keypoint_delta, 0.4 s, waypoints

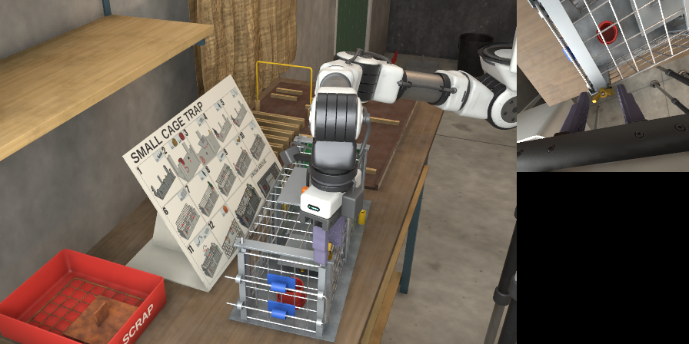R 98 551 696, 0 100 0, 54 0 84, 43. Base. Camera 732, -1 51 86, 100 2 0

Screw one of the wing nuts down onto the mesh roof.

R500500500527500531473499469 B500500500
